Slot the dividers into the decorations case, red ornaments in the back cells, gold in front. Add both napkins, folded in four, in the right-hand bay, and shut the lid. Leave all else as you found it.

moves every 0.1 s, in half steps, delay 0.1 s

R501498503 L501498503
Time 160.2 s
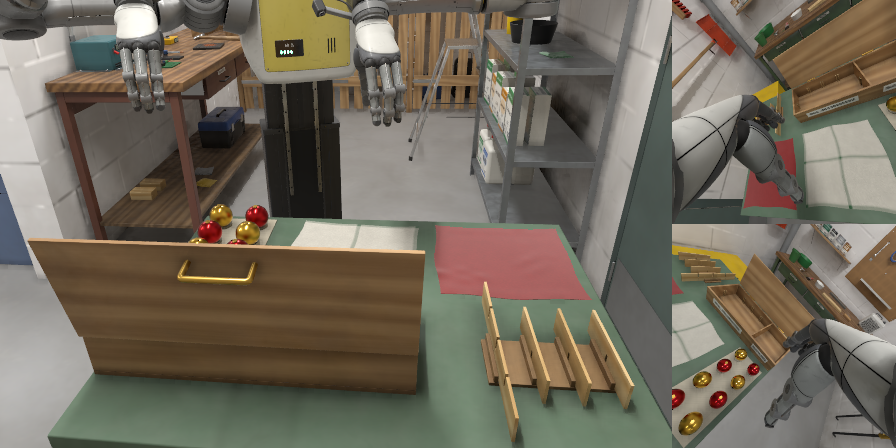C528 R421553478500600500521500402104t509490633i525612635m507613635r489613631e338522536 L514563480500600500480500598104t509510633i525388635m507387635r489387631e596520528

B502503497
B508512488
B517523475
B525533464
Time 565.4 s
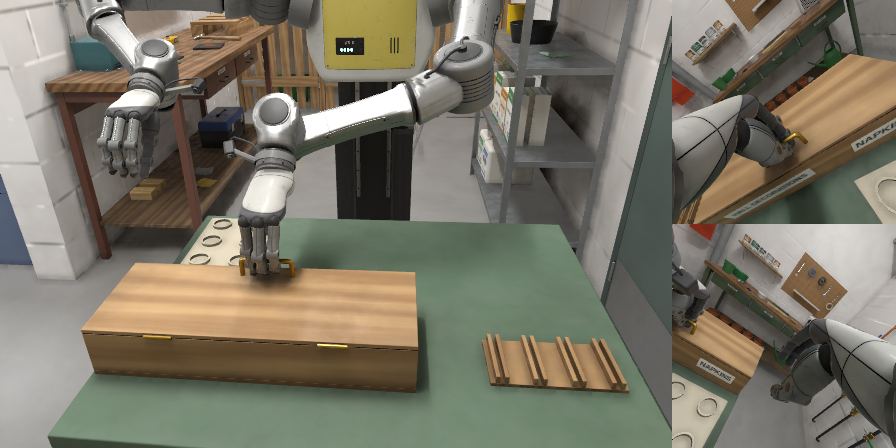C528 R412581460495591458489458410040t514523635i525579636m507579635r488579631e368517571 L467609424498599486513514598000t518452633i526443635m507446634r489442631e556552485

Lt501487494
Lt501487494
Lt501487495
Lt501487495
Lt501487495
Lt500493497i499505498m500502499
L504496502503500499500t500500499i500501500m500501500r500501500
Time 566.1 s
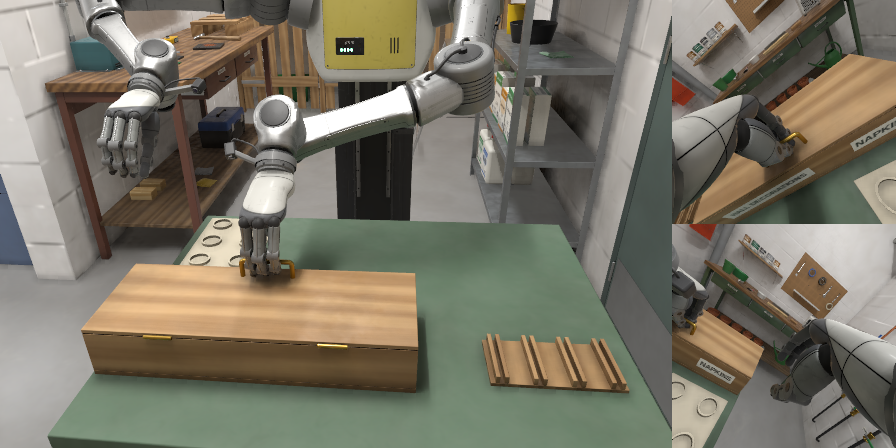C528 R412581460495591458489458410040t514523635i525579636m507579635r488579631e368517571 L467609424498599485512515598000t518452633i526443635m507446635r489442630e556552485

Lt500501500i500499500m500499500r500499500
L502496501
L502494501t500501500i500499500m500498500r500498500
Li500499500m500498500r500498500
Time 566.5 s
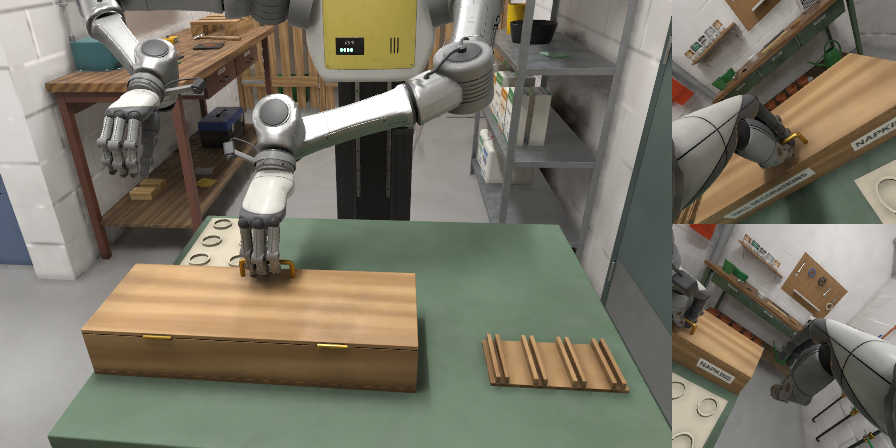C528 R412581460495591458489458410040t514523635i525579636m507579635r488579631e368517571 L467609424498599487513513598000t518454633i526441635m507445635r489441631e556552485

Lt499504500i500495500m500494500r500495500
L503496504t498511500i500492500m500490500r500491500
L503494504t497515501i499489500m500487501r500489501
L504492502t498515501i499489500m500487501r500488501
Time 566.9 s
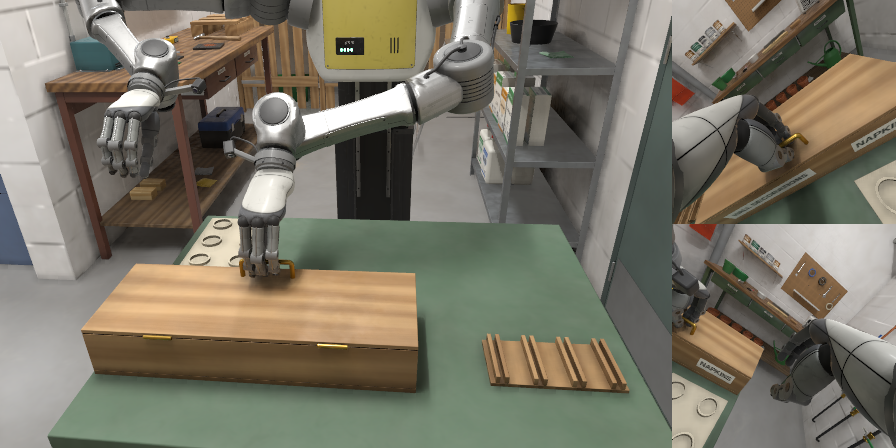C528 R412581460495591458489458410040t514523635i525579636m507579635r488579631e368517571 L467608424498599487513514598013t516464633i526434635m507435635r489433631e556551485

L504490502t499509501r500493500
L503484504
L503476504
L503464504e497478492
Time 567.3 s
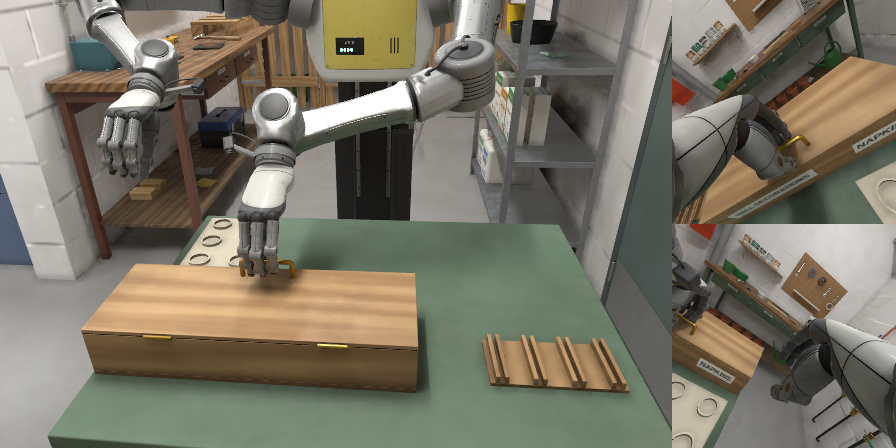C528 R412581460495591458489458410040t514523635i525579636m507579635r488579631e368517571 L467605424498599487513514598030t515473634i525426635m507427635r489426631e557550484

L504462506e497478492
L504470506e498482495
L504478506
L506474505
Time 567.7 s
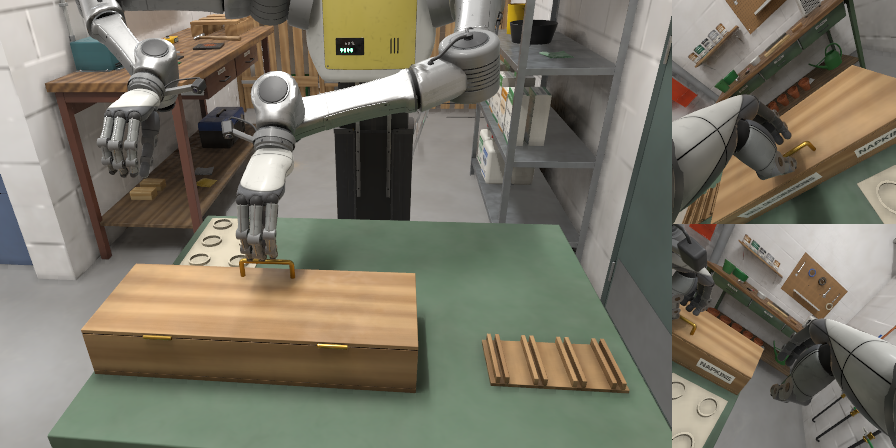C528 R412581460495591458489458410040t514523635i525579636m507579635r488579631e368517572 L467599425498599487513514598030t515473634i525426635m507427635r489426631e558546483

L507470508t500501500i500499500m500498500r500499501
L507470508
L514472511t500502500i500498500m500498500r500498500
L526472515500502500500t499504500i500496500m500496500r500496500
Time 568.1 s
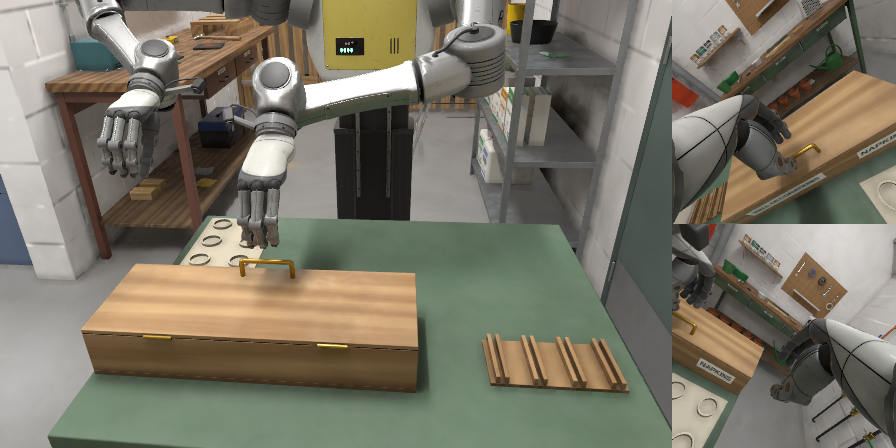C528 R412581460495591458489458410040t514523635i525579636m507579635r488579631e368517571 L469593426498599486513514598032t515473634i525425635m507425635r489424632e560544482

L543476521500504500500t500503500i500497500m500498500r500498500
L563480526500506500500t499504500i500496500m500496500r500496500e567496490
L575482529497508501500t500502500i500499500m500499500r500499500e584494492
L578484531497510501500t499503500i500497500m500497500r500496500e587494495
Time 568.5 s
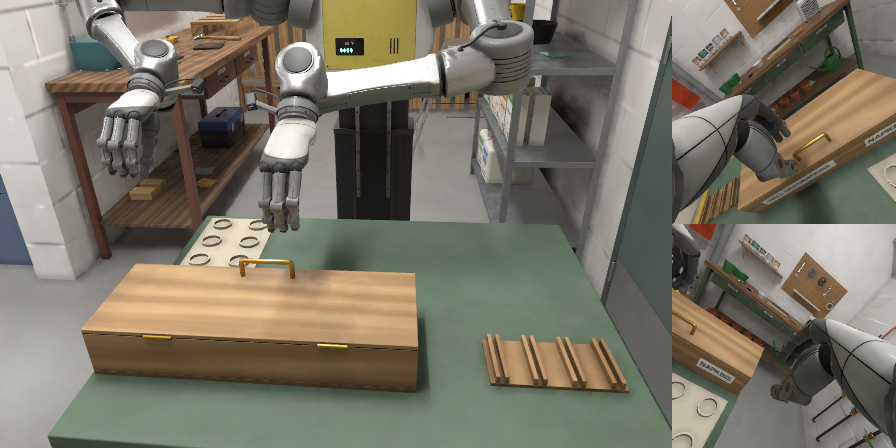C528 R413581459495591458489458410040t514523635i525579636m507579635r488579631e368517572 L480589430497599485517515597040t514477634i525421635m507421636r489420631e575542480

L579486534500510500500r500498500
L577484533501510498500t500503500i500497500m500497500r500497500
L578484531500510500500
L578484531500508500500t500503500i500497500m499497500r500497500e585490512
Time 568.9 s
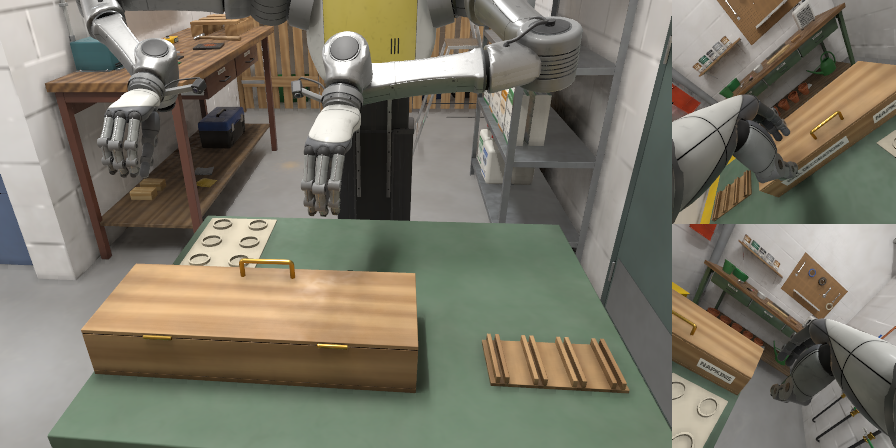C528 R412581460495591458489458410040t514523635i525579636m507579635r488579631e368517572 L494586436496599484523517596045t514480634i525419635m507419636r489418631e589542480

L580486532500508500500i500498500e583486516
L580484532500510500500t500503500i500498500m500498500r500498500e583486520
L580484532500510500500i500498500m500498500r500498500e584486525
L580486532500510500500t500502500i500498500m500498500e584482529
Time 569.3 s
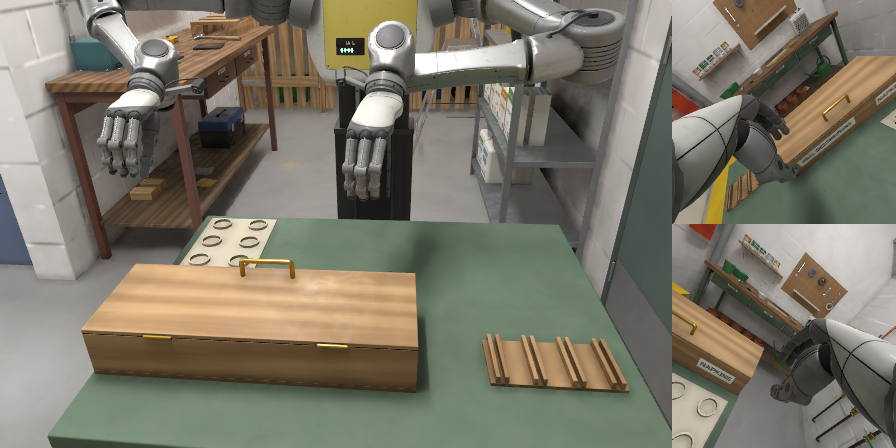C528 R413581460495591458489458410040t514523635i525579636m507579635r488579631e368517572 L512583443494598483530518594051t513483634i525416635m506416636r489415631e612539485

L578484531500510500500t500502500i500498500m500498500r500498500
L577484533500510500500t500502500i500498500m500498500r500498500
L579486534500508500500t500502500i500498500m500498500r500497500
L580484532498508499500t500502500i500498500m500498500
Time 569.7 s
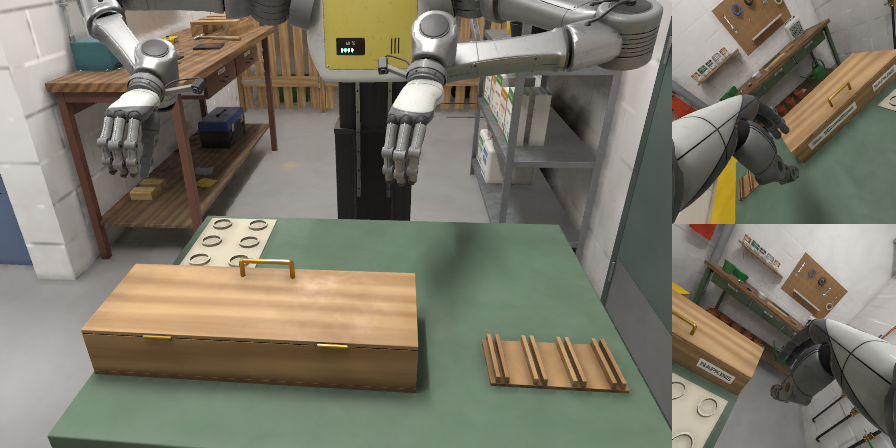C528 R413581460495591458489458410040t514523635i525579636m507579635r488579631e368517572 L528580449493598482536519591055t513485634i525413635m506413636r489413631e630536493

L571486528498508499500t500502500i500498500m500498500
L552490521500506500500
L531494513
L514498507500502500500
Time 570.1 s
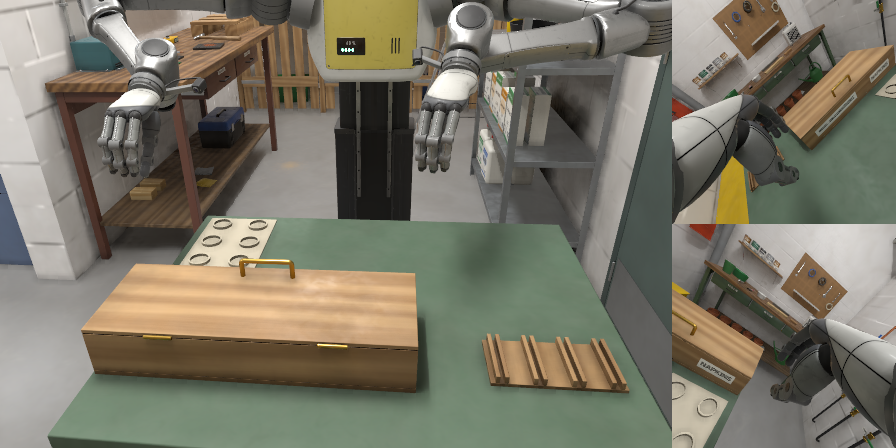C528 R413581460495591458489458410040t514523635i525579636m507579635r488579631e368517572 L539578454492598482540520590059t512487634i525412635m506411636r489411631e642532501

hold
hold
hold
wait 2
L500500500
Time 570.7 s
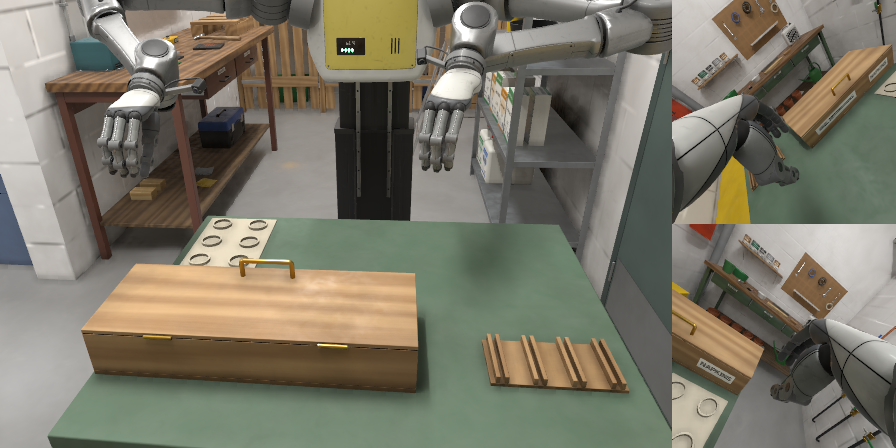C528 R413581460495591458489458410040t514523635i525579636m507579635r488579631e368517572 L539578454492598482540520589059t512487634i525412635m506411636r489411631e642532502

hold
L502500501
hold
hold
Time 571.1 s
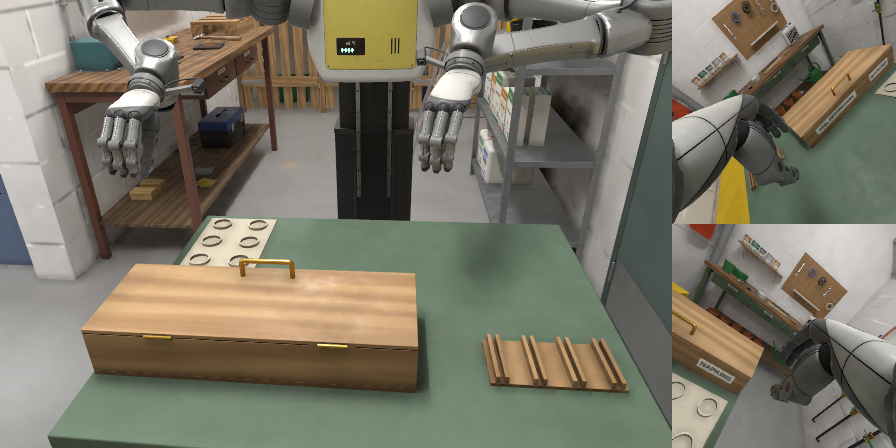C528 R413581459495591458489458410040t514523635i525579636m507579635r488579631e368517572 L539578453492598482540520589059t512487634i525412635m506411636r489411631e642533502

hold
hold
hold
hold
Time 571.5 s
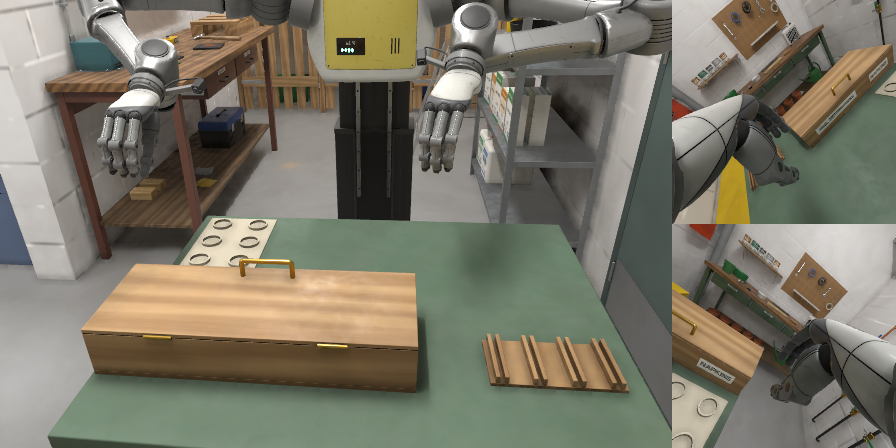C528 R413581460495591458489458410040t514523635i525579636m507579635r488579631e368517572 L539578454492598482540520589059t512487634i525412635m506411636r489411631e642533502

hold
hold
hold
hold
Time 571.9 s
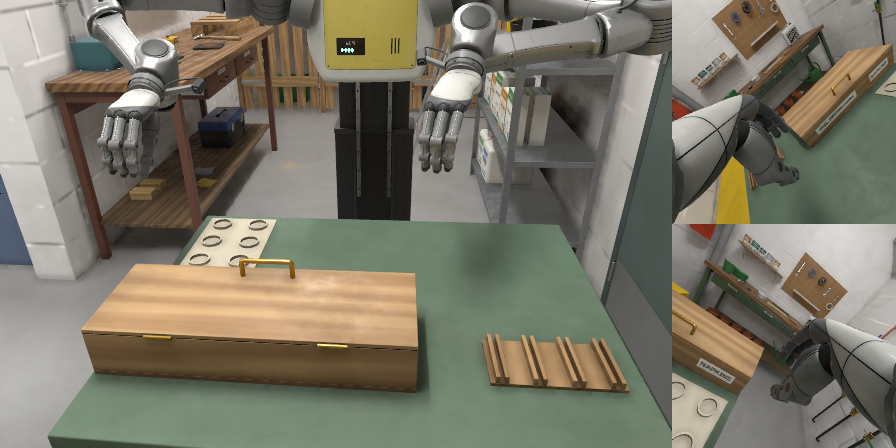C528 R413581460495591458489458410040t514523635i525579636m507579635r488579631e368517572 L539578454492598482540520589059t512487634i525412635m506411636r489411631e642533502

done
